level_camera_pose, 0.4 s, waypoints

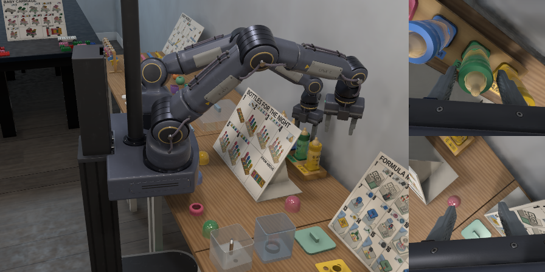R 441 629 1251, 8 96 28, 97 0 -26, 62. L 422 826 1572, 0 100 0, 78 0 -63, 60. Base. Camera 954, 1 47 88, 100 -3 0
R610657563508596528597500474062 L605706643500600500578500437060 B500500500

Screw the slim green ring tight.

L605706643500600500598500521060
